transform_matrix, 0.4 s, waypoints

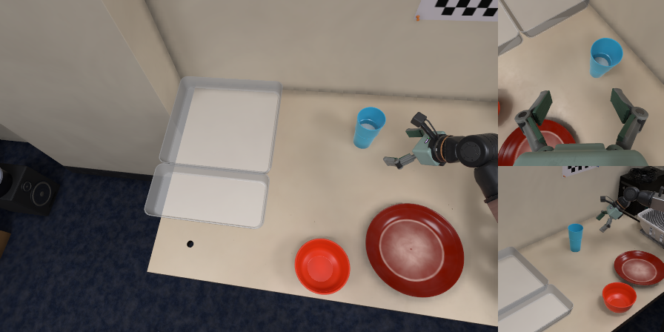R 781 402 205, 37 53 -76, 84 -55 3, 96. Base. Camera 311 647 1069, 39 16 -91, 15 -98 -11
matrix: 0.399 0.837 0.374 0.781 0.646 -0.546 0.533 0.402 0.650 0.029 -0.759 0.205; gripper: 0.096
base: 0.000 0.000 0.000

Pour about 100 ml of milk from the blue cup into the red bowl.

matrix: 0.394 0.806 0.442 0.849 0.543 -0.592 0.596 0.399 0.741 0.005 -0.671 0.168
